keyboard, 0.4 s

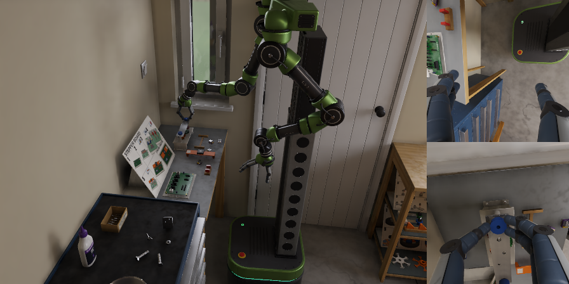R -173 1159 2207, 4 100 0, 99 -4 -15, 22, tips 0 -21 145, 12 19 146, -12 18 146. L 217 1156 1578, -37 92 14, 91 39 -16, 126, tips 0 75 145, 12 -74 147, -12 -74 147. Base. Camera 2083, 0 52 85, 100 0 0

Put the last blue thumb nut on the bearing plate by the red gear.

R> d1 r4 q41 z15 thumb 0 -8 0 index 0 7 0 middle 0 7 0
